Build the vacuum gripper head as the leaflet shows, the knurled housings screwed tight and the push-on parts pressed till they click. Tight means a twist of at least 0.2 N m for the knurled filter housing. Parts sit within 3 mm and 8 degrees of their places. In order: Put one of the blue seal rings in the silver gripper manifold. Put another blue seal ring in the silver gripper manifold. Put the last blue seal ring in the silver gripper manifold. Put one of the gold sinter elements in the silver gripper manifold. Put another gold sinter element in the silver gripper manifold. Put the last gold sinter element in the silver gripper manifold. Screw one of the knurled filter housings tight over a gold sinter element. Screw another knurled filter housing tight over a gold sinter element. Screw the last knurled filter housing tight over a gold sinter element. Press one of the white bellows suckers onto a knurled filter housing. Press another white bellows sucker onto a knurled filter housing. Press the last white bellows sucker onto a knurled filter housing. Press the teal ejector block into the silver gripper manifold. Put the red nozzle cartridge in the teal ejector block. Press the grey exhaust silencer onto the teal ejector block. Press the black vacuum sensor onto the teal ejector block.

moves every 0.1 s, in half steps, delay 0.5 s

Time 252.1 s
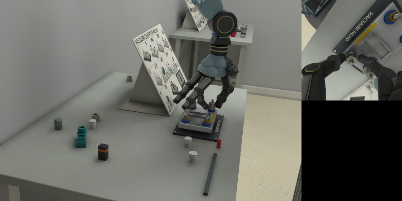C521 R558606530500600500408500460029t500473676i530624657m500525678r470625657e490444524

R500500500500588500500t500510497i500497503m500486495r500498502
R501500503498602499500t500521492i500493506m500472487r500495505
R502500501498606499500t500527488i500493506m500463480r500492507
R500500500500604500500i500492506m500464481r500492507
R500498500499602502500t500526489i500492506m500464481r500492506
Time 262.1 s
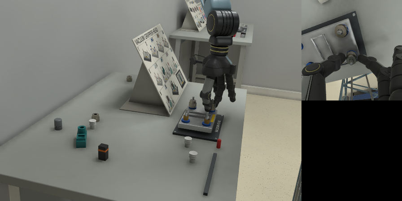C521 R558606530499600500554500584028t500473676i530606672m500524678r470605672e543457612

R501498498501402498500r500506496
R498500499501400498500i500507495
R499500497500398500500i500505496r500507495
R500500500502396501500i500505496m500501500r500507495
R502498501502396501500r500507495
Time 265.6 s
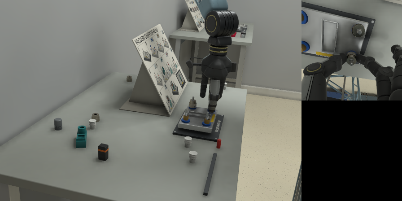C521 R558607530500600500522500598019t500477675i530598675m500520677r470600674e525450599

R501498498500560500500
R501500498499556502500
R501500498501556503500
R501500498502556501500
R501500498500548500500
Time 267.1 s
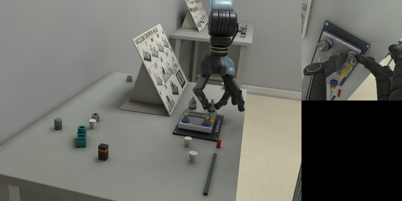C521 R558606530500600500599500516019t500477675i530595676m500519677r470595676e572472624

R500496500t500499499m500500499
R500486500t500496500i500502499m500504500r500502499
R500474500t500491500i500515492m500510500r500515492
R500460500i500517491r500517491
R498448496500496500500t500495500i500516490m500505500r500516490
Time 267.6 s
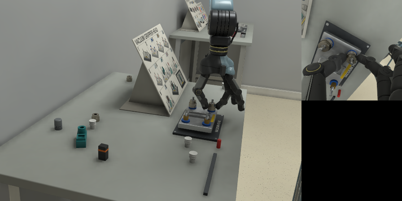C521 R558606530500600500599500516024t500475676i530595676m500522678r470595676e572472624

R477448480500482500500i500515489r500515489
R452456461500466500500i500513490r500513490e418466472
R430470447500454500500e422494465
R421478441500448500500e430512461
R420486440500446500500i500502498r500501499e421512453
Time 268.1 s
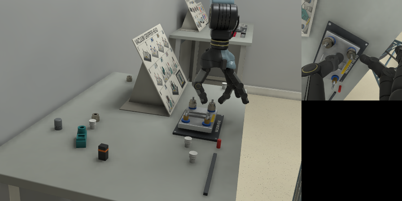C521 R558600530500600500599500517041t500467675i530609669m500531678r470609669e572468625

R417492440500444500500e400488441
R413494440499442502500e389466429
R410494441499440502500e387452421
R409494445500440500500e391444414
R405496447500438500500e401442411
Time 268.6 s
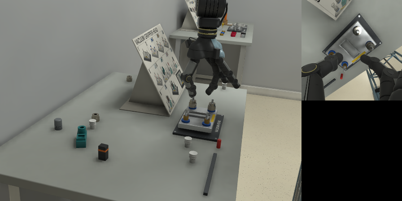C521 R543590519500600500586500550042t500466675i530624658m500531678r470624658e555462619

R399500457499434502500e418442417
R397502468499432502500e430442421
R399504486500432500500e444442429
R402508500500434500500
R406510515499438502500
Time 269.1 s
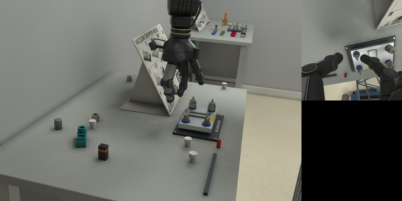C521 R520589504500600501548499587042t500466675i530625657m500531678r470624657e527454600

R414512525499442502500e480466468
R419512533500444500500e487476477
R423514538500446500500e490490482
R423514540500448500500e496496492
R429520542500448500500
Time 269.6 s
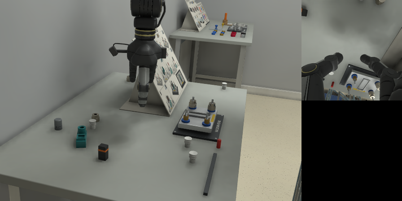C521 R494591499500600501490499599042t500466675i530625657m500531678r470624657e509439579

R430522545500448500500
R434526542499452502500e493512488
R439528539501458503500e496518492
R454530530502468501500
R473534518500482500500
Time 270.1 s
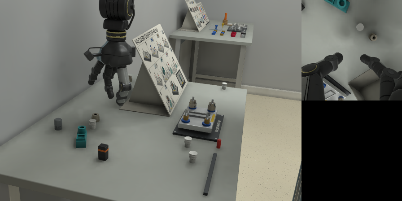C521 R474594508500600500444500583042t500466675i530625657m500531678r470624657e505435572

R489528509499492502500
hold
R500502500
R500498500502500501500
R500500500
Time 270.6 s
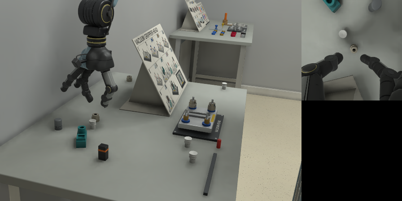C521 R459602517500600500418501557042t500466675i530625657m500531678r470624657e504440571

hold
R500504500
R500514500
R497526501
R497534501
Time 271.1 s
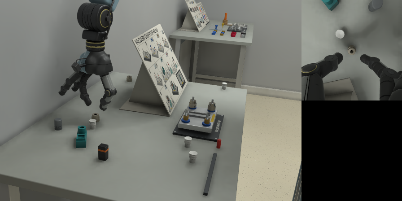C521 R458605518500600500416500555042t500466675i530625657m500531678r470624657e504444571

R500536500
R500534500
R501526498
R500520500
R500512500
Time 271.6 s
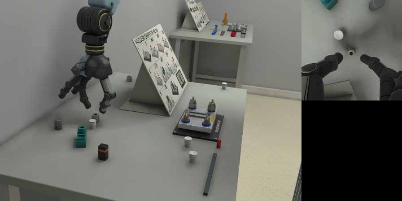C521 R457608518500600500416500555042t500466675i530625657m500531678r470624657e504446570

hold
hold
hold
R502500501t500502500m500498500
R502502501t500506500m500494500
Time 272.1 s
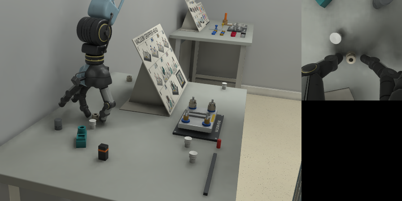C521 R457616518500600500416500555042t500466675i530625657m500531678r470624657e504453568

Rt500509500m500491500
R500500500501502498500t500511500m500490500
Rt500506499i500498502m500492498r500498502
R500500500500500500500t500514495i500495504m500478492r500495504
Rt500522491i500493506m500466484r500493506
Rt500524490i500492506m500464482r500492506
R500498500t500525490i500492506m500464482r500492506
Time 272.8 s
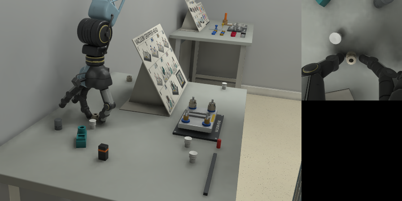C521 R458616518500600500416500555032t500471675i530625657m500526678r470624657e504454568

R500494500i500492506r500492506
R500482500i500492505r500492505
R503470499i500492505r500492505
R503454499i500492505r500492505
R504438498500498500500i500492505r500492505
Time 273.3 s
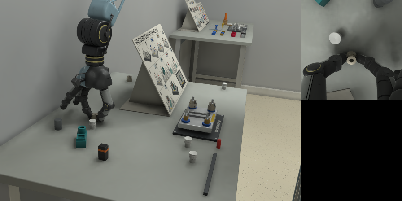C521 R458616518500600500417500555020t500477675i530618662m500520677r470618663e504454568

R511420498500492500500i500492504r500493504
R524410497500482500500i500491504r500496502
R548410493501468498500
R570422489499454497500r500498501
R589448485499442497500
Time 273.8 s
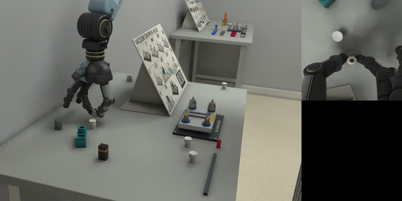C521 R458611518500600500417500555019t500477675i530606670m500520677r470605671e504449569

R602472483501432498500
R610490482501428498500
R613498481499426497500e500480493
R613500481499426497500e496488488
R614500484501426498500e494494487
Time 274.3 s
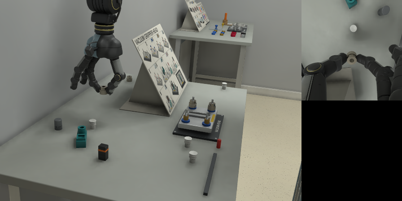C521 R467589516499600500407499536019t500478675i530595676m500520677r470599675e506427573

R611500480501426498500e490496482
R611502480501428498500e487502477
R609504481501428498500e483508475
R606510484501432498500e482522473
R591522486501442498500e480536472
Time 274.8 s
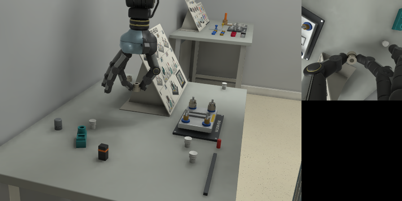C521 R492586512499600500402499479019t500478675i530595676m500520677r470598676e507419572

R568530487501456498500e481542478
R539536492502476497500e487546487
R514536497501492498500e491538492
R503524502
hold
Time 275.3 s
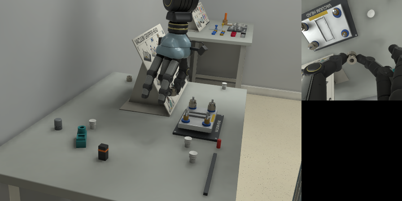C521 R523587507499600500441500419019t500478675i530595676m500520677r470598676e504421568

hold
hold
R500500500
R500504500
R503506499
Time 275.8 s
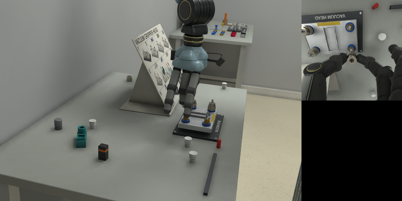C521 R532595505500600501460501408019t500478675i530595676m500520677r470598676e501431564

R503508499
R500510500
R500510500
R500510500
R500510500
R498510499
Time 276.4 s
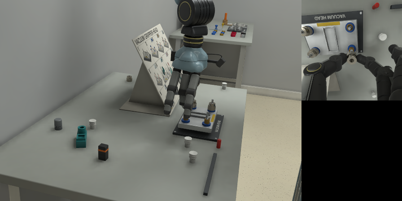C521 R533595505500600501459501409019t500478675i530595676m500520677r470598676e501432564

R500510500
R500510500
R502510501
R500512500e500514507
R500512500
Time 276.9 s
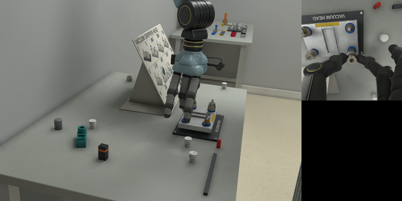C521 R533598505500600501459501409019t500478675i530595676m500520677r470598676e501435564

R500510500
R500510500
R500510500
R502510501
R502510501
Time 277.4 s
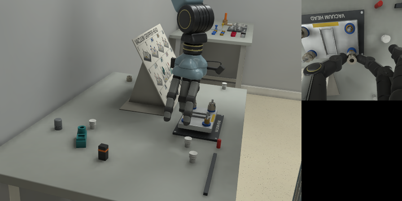C521 R533601505500600501459501409019t500478675i530595676m500520677r470598676e501438564

R500506500
hold
hold
hold
R501500498500538500500e525524550
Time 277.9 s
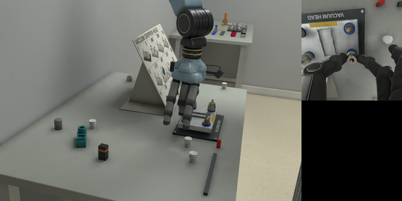C521 R533604505500600501459501409019t500478675i530595676m500520677r470598676e501441564

R501500498500578500500
R500500500499598502500e567564606
R500500500499598502500e578574604
R501500498500598500500
R503500499500598500500e588580589
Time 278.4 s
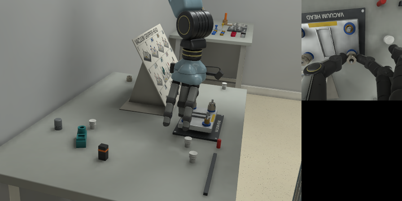C521 R533605505500600501458501409019t500477675i530595676m500520677r470598676e501442564

R503500499499600502500
R503500499499600502500e599588572
R503500499499598502500e600590559
R501500498500592500500
R501500498500560500500e562556526
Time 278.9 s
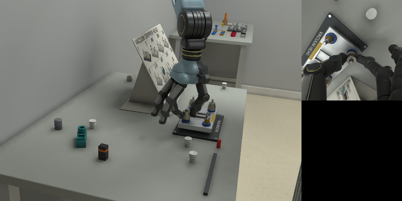C521 R533605505500600501407500464019t500477675i530595676m500520677r470598676e517457588

hold
hold
R501500498500500500500
Rt500518492m500472487
R501502498500492500500t500506498m500490497
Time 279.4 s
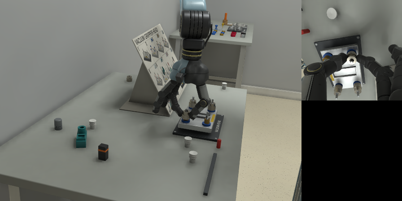C521 R533605505500600500416500554019t500478675i530595676m500520677r470598676e541478605

R501502498500484500500t500499500m500500501
R500502500500478500500m500499500
R497502501500468500500t500499500m500500499e470472487
R497500501500440500500t500499500m500499499
R498500499500412500500t500498500i500502499m500501499r500502499e414422453
R498500499501398498500e403414436
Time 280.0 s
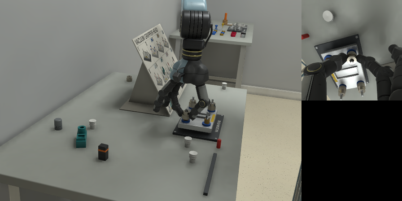C521 R533605505500600500417500556020t500477675i530595676m500521677r470598676e544480606

R498500499501396498500m500501500
R500498500501394498500e407414412
R500498500501394498500
R500498500499396497500e422424396
R500498500499396497500i500502499r500502499
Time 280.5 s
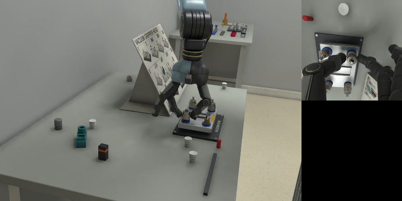C521 R533605505499600500401499514025t500474675i530595676m500523677r470598675e530469599

R500498500501396498500e437438384
R500498500501396498500t500501500
R502500501501396498500e452450377
R500500500500396500500
R500500500500396500500e468466371
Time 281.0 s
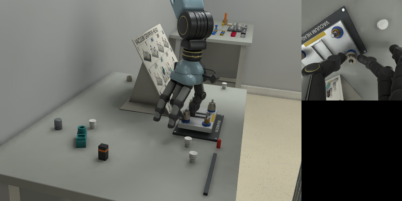C521 R533605505499600500431500427027t500473675i530596675m500524677r470599675e507448576

R503500499501396498500e475474374
R500498500503396499500
R500498500503396499500e488482384
R500500500500400500500
R502500501500406500500i500509496r500508495
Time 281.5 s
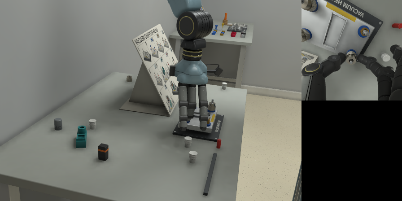C521 R532605505499600500520500402027t500473676i530598674m500524677r470601674e494435545

R502500501502422501500e501494386
R501500498503444499500e506498389
R501500498501470498500i500507495m500501500r500507495e507502423
R501500503500490500500i500506496
Rt500499500i500505496r500505497
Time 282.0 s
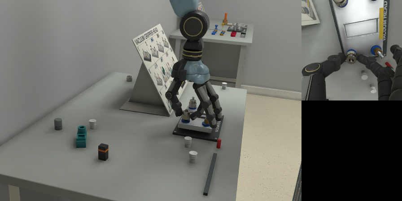C521 R533605505500600500587500451027t500474676i530598674m500524677r470601674e490429516

hold
Rt500501500i500513490m500501501r500511491
R501500498500504500500t500504500m500497501
R500500500500508500500r500508493e501500491
R500500500500516500500t500499500m500495500e502500487
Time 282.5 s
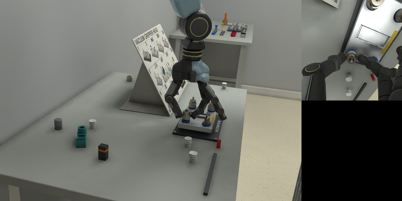C521 R533605505500600500600500502027t500474676i530610668m500524677r470612667e490429496

R500500500500528500500m500494500e500498488
R500500500500550500500t500503499m500495498
R500500500500570500500t500514496i500496504m500481492r500496504
R500500500500584500500t500524491i500493506m500468484r500493506
R500498500500596500500t500527489i500493506m500462480r500493506
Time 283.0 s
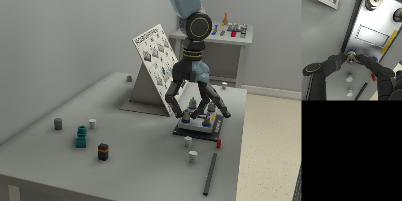C521 R533605505500600500600500500026t500474676i530623658m500524678r470622659e490429495

R500498500500606500500i500492506r500492506e499504607
R500498500499610502500i500492506m500462480r500492506
R500498500499610502500i500492506r500492506e509516621
R500498500499610502500i500492505r500492505
R500498500497610501500i500492505r500492505e522524627
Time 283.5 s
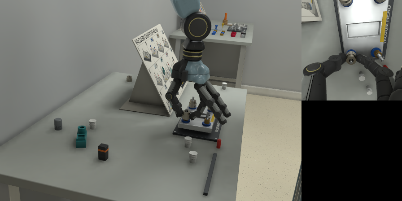C521 R533605505500600500587500451020t500476676i530621660m500520678r470621660e490429503

R500498500497608501500i500492505r500493504e531532635
R500498500498608499500i500492504r500493504e540540636
R500500500500610500500
R500500500499610502500r500495502e558558634
R500498500499608502500i500496502e570566634
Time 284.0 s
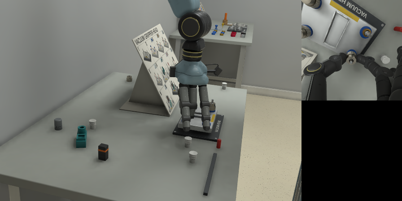C521 R532605505499600501507501400019t500477675i530609669m500519678r470609669e491432531

R500498500499608502500t500526488i500496502r500497501
R500500500499610502500r500497501e585578618
R501498498499610502500
R500498500499610502500e602588600
R500500500499596502500
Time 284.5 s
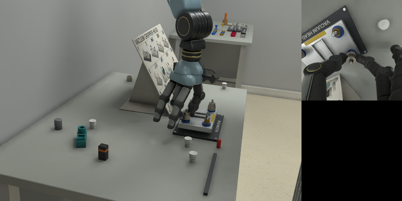C521 R532606505500600501426501433019t500477675i530599674m500519678r470600674e501442564

R499498497499556502500
hold
hold
R498498499
Rt500517494m500474489
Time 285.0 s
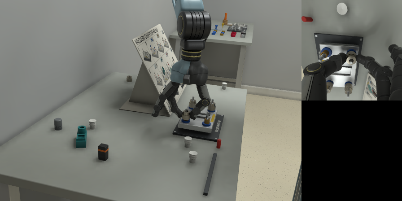C521 R533606506501600501406500535019t500477675i530595676m500519678r470595676e523463594

R498500499500490500500t500504499m500493498e494494498
R498500499500480500500t500499500m500501500e485488490
R498500499500474500500
R498498499500462500500
R500498500500434500500t500500499m500500499e440446449
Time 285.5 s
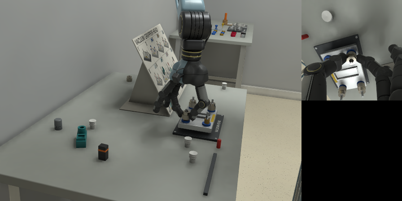C521 R533606506500600500418500558019t500477675i530595676m500519678r470595676e530469599

R500500500500408500500t500498500m500502500
R501500498500396500500e415422408
R500500500501394498500t500498500e418424396
R500498500501394498500t500499500
R500498500501394498500t500500499i500510495m500502500r500510495e431432380
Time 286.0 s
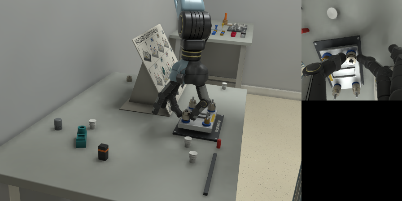C521 R532605505500600500409500542024t500474676i530595676m500522678r470595676e525464595

R501498498501396498500t500501500i500517491r500517491
R500500500501396498500i500519489r500517490e450450379
R500498500501396498500i500515490r500515490
R500500500501396498500i500510493r500510493
R501500498501396498500i500506495r500507495e473470377
